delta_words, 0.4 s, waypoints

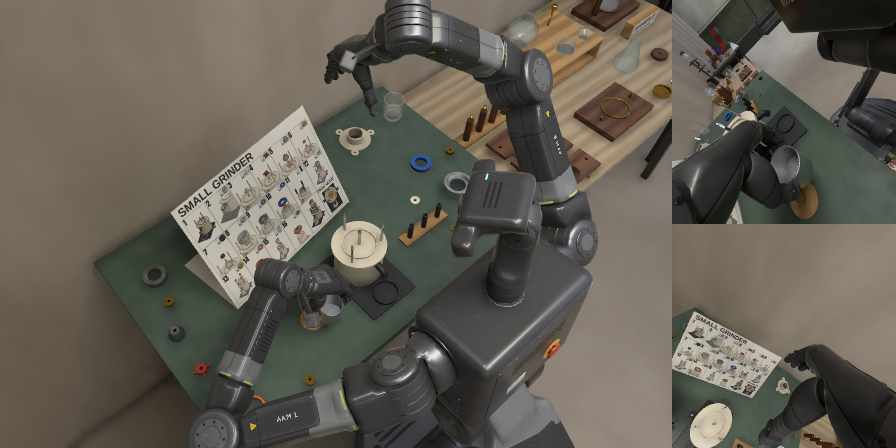R 22 737 804, 0 100 0, -65 0 76, 96, tips 15 -12 123, 21 106 124, 4 106 125, -13 107 122, -28 104 102. L -23 1178 603, -1 100 0, -86 -1 -51, 49, tips 15 -15 124, 21 -80 125, 4 -79 125, -12 -74 122, -27 -76 109. Base. Camera 2078, -1 82 57, 100 1 0

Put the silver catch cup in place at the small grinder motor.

R right 0 L right 99 up 9 away 20 cw 8 close 15t501485498i500509499m500505499r500500500l500500500 B500500500
